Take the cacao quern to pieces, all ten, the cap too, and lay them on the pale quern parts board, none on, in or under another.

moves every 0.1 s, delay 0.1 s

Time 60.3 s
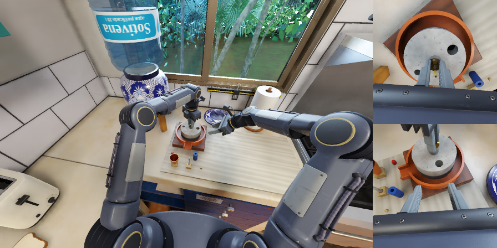C545 R532640376437571532545500589050e580556292 L505646391500600500563500422015e459573328

L498499498500491500500
L498499499499479500500
L498499499499467500500
L499499499500458501500
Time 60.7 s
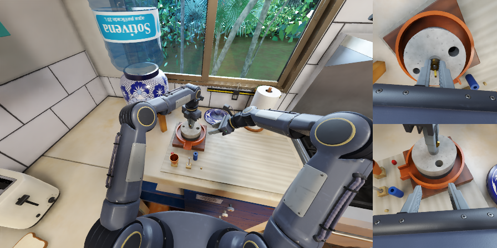C545 R532640376437571532545500589050e580556292 L505646391500600500573500432015e459573328

L499499499500453501500e507500499
L499499498500449500500
L499499498500446500500
L499499498500446500500
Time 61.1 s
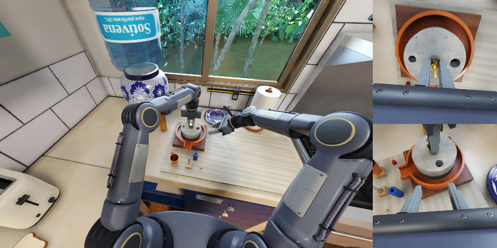C545 R532640376437571532545500589050e580556292 L505646391500600500600500493015e462572326

L499499498500448500500
L499499498500447500500
L500499498500447500500
L500499498500447500500
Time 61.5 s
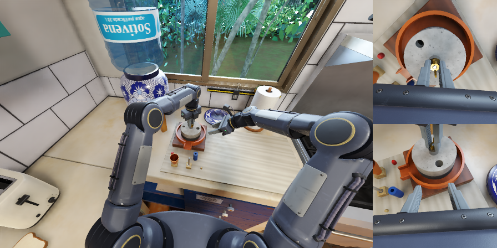C545 R532640376437571532545500589050e580556292 L504646391500600500567500574015e467570324

L500499498500448500500
L500499498500447500500
L500499498500447500500
L500499499500447500500e507502499
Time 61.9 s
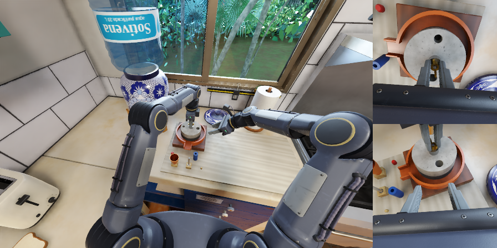C545 R532640376437571532545500589050e580556292 L504646391500600500496500600015e471569322

L500499499500452500500
L500499499500460500500
L499499499500470500500
L499499499501479500500
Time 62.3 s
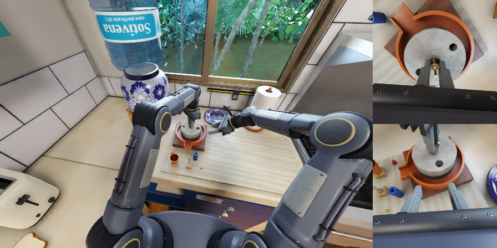C545 R532639376437571532545500589050e580556292 L504646391500600500435500576015e473569321

L499499499501489500500
L499499499500496500500
hold
hold
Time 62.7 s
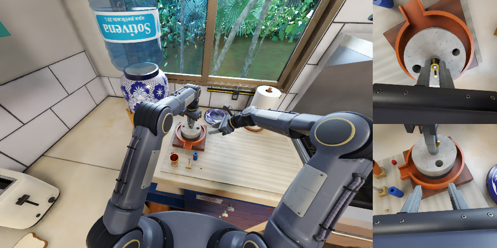C545 R532640376437571532545500589050e580556292 L504646391500600500425500566015e474569321

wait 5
L498499499500501500533
hold
hold
hold
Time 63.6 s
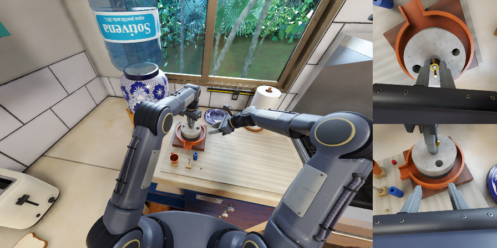C545 R532640376437571532545500589050e580556292 L504646391500600500425500566024e474569321

L500499499
hold
hold
hold
L499499499500509500500
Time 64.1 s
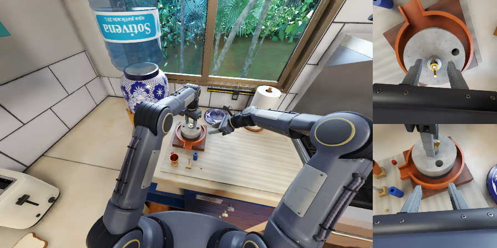C545 R532640376437571532545500589050e580556292 L504646391500600500425500566048e474569321

L499499499500521500500
L499499498500532499500
L499500498500541500500
L499500499500548500500
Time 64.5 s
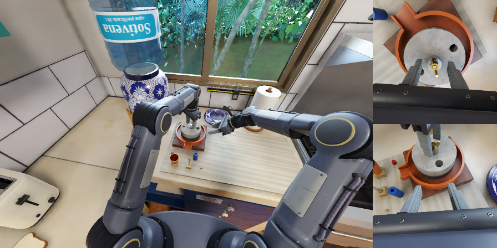C545 R532640376437571532545500589050e580556292 L504646391500600500453500588048e471569321

L500499499500552500500
L499499499500552499500
L499499499500552500500
L499499499500553500500
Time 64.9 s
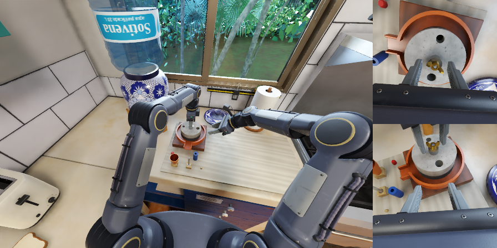C545 R532640376437571532545500589050e580556292 L504646391500600500517500599048e469569323

L500499499500554500500
L499500499500552500500
L499500499500552500500
L499499499500553500500
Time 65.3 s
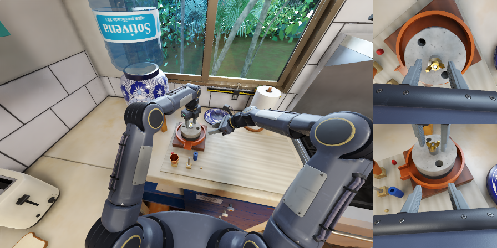C545 R532640376437571532545500589050e580556292 L504646391500600500587500549048e464571325

L499499499500553500500e489507507
L499499499500553500500
L500499499500553500500
L501499498500552500500
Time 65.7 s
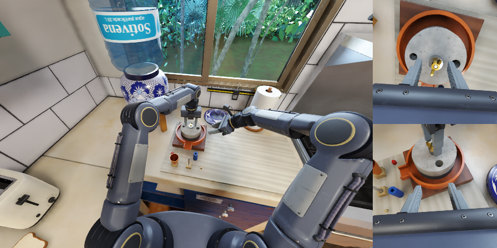C545 R532640376437571532545500589050e580556292 L504646391500600500596500473048e460573327

L500499498500553500500
L499500498500552500500
L499500499500553500500
L499500499500553500500
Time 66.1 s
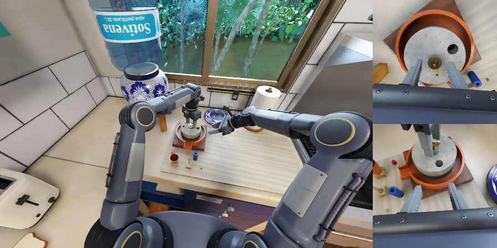C545 R532640376437571532545500589050e580556292 L504646391500600500549500413048e457574329

L500499499500553500500
L499499498500553500500
L499499499500553500500
L499499499500552500500
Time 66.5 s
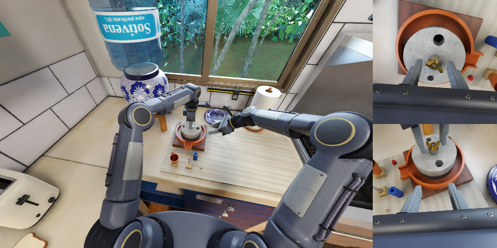C545 R532640376437571532545500589050e580556292 L504646391500600500482500402048e456576330

L500499500500553500500
L500500499500553500500
L500500499500553500500e494510506
L499499499500554500500
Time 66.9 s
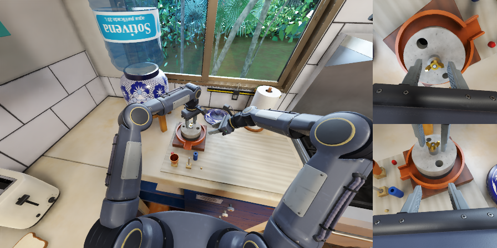C545 R532640376437571532545500589050e580556292 L504646391500600500413500451048e453579332

L499499499500552499500
L500500499500546499500
L499500499500539500500
L500499498500530500500
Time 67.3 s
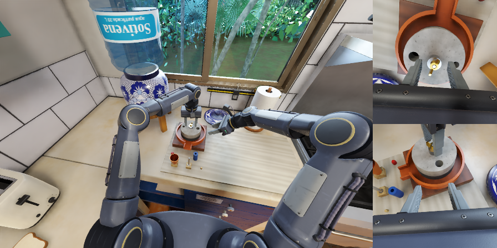C545 R532640376437571532545500589050e580556292 L504646391500600500402500522048e451582333

L500499498500520500500
L499499498500511500500
L499499499
hold
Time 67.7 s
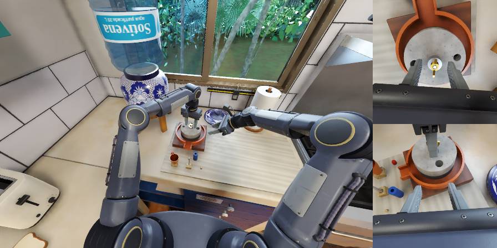C545 R532640376437571532545500589050e580556292 L504646391500600500411500546048e451582333

hold
L499499499501500500460
L499499499501500500460
L499499499500500500460
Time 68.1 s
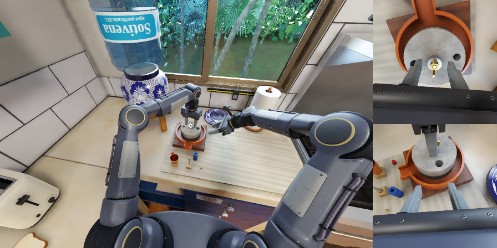C545 R532640376437571532545500589050e580556292 L504646391500600500411500546048e451582333

hold
L500499499500500500461
hold
L499499499
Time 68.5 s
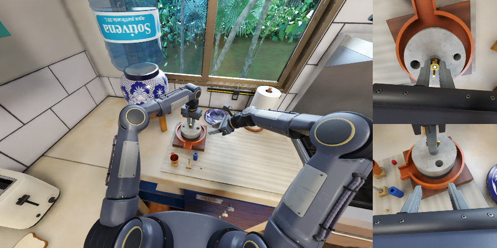C545 R532640376437571532545500589050e580556292 L504646391500600500411500546015e451582333

hold
L499499499500498500500
L499499499500490500500
L499499499500479500500
L499499499500467500500
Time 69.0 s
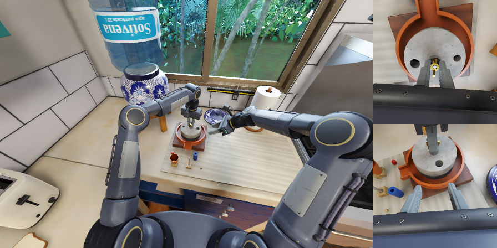C545 R532640376437571532545500589050e580556292 L504646391500600500407500537015e451582333

L499499499500457500500
L499499499500451500500
L498498499500447500500e504498498
L498498499500446500500
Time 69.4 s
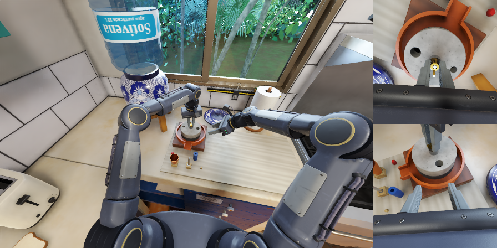C545 R532640376437571532545500589050e580556292 L505646391500600500404500472015e452579332

L498499499500445500500
R499499499 L498498499500446501500
L498498499500445501500
L498498499500445501500
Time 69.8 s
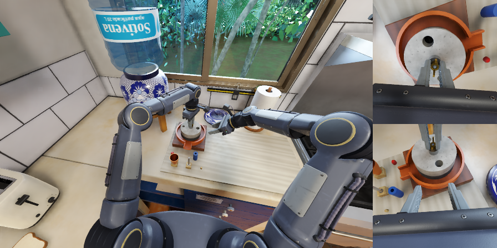C545 R532639376437571532545500589050e580556292 L505646391500600500464500407015e455576330

L497498499500445501500
L497498499500445500500
L497499498500445500500e504497498
L497499498500445501500
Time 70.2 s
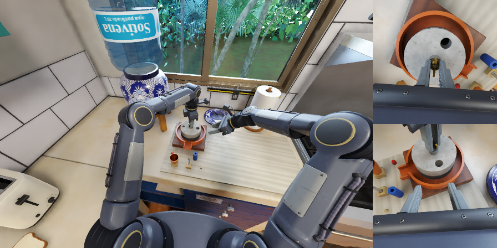C545 R532639376437571532545500589050e580556292 L504646391501600500543500410015e457574328

L497499498499445501500
L497498498499445500500
L497498498500445500500
L497498498500445501500
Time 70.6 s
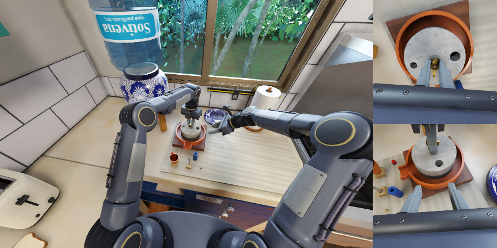C545 R532639376437571532545500589050e580556292 L504646391501600500592499460015e459572327

L497498498499445501500
L498498498499446500500
L498498498500445500500
L498498498500446500500e507499498
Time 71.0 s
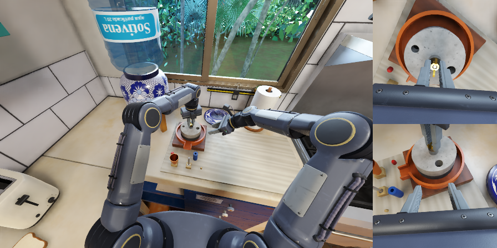C545 R532639376437571532545500589050e580556292 L504646391500600500592500539015e463571325

L498498498500444500500
L498498498500445500500
L498498498500444500500
L499497498500444501500
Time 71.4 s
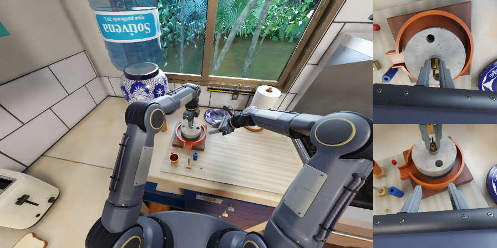C545 R532639376437571532545500589050e580556292 L504645391501600500534500594015e467569323

L499497498500445501500
L499497499500446500500
L499497499500446500500
L499497499500451500500
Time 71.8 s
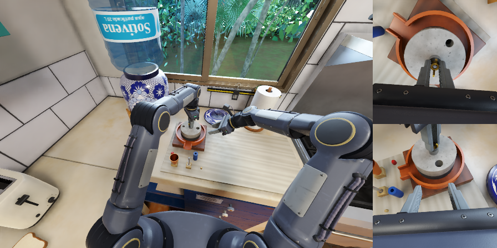C545 R532639376437571532545500589050e580556292 L504645391500600500446500584015e472568321

L499497499500459500500
L499497499500468500500
L499498499500477500500e513501497
L499497499501488500500
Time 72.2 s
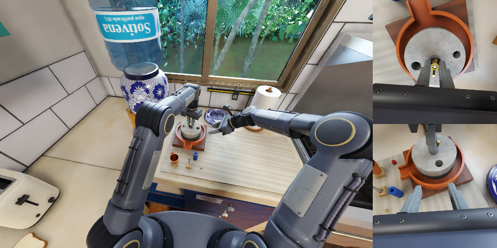C545 R532639376437571532545500589050e580556292 L504645391500600500415501552015e475568320

hold
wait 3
L499497499500500500533
hold
hold
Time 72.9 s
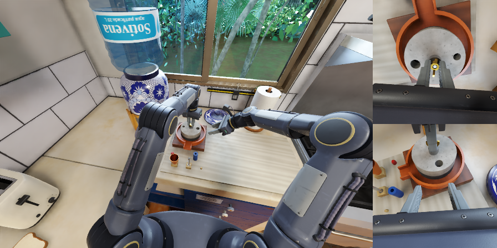C545 R532640376437571532545500589050e580556292 L504646391500600500411500546015e477568319

hold
L499501499
L499501499
L499500498500506500500
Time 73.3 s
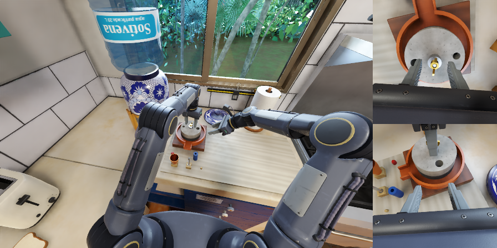C545 R532640376437571532545500589050e580556292 L504645391500600500411500546048e477568319

L499500498500515500500
L499500498500525500500
L499500499500536500500
L499499499500544500500
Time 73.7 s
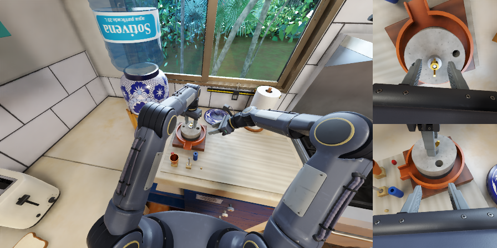C545 R532640376437571532545500589050e580556292 L504645391500600500422500563048e476568319

L499499499500549500500
L499499499500551500500
L499499499500552500500
L499499499500552500500
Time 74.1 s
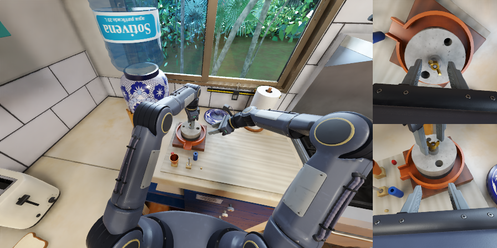C545 R532640376437571532545500589050e580556292 L504646391500600500482500598048e473568321

L499499499500553500500
L499499498500552500500
L499499498500552500500
L500500499500551500500
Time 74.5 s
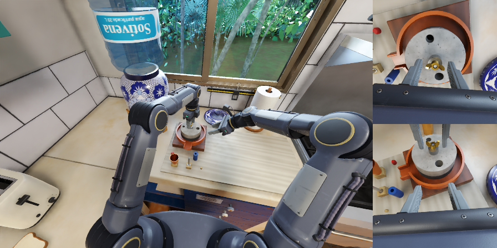C545 R532640376437571532545500589050e580556292 L504645391500600500564500577048e468569323

L500500499500551500500
L499500499500553500500
L499500498500552500500
L499499498500551500500
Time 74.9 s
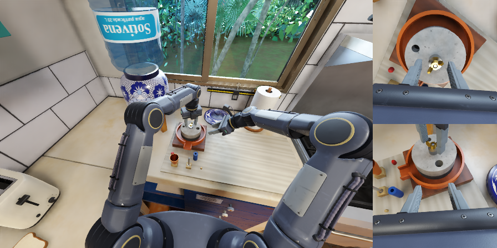C545 R532640376437571532545500589050e580556292 L504646391500600500599500511048e464570324

L500499499500552500500
L499499499500552500500
L499499499500552500500
L499499499500552500500
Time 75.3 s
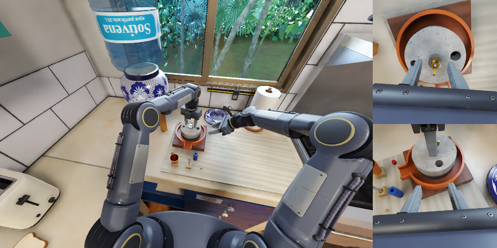C545 R532640376437571532545500589050e580556292 L504646390500600500584500446048e462571326

L499500499500552500500
L499500499500552500500
L499500499500552500500
L500499499500551500500
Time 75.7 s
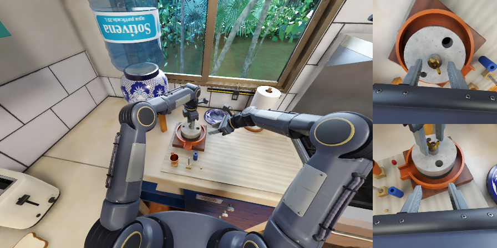C545 R532640376437571532545500589050e580556292 L504646391500600500512500401048e458573328

L499499499500551500500
L499499499500552500500
L500499499500552500500
L500499499501552500500
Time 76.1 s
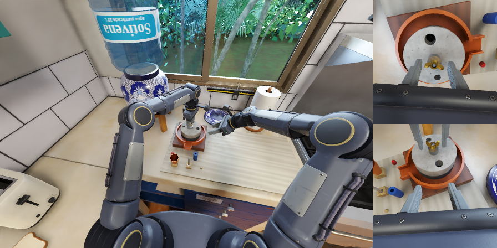C545 R532640376437571532545500589050e580556292 L504646391500600500439500420048e456576330

L500499499501551500500
L499499499500552500500
L499500499500552500500e494511506
L500501499500549500500
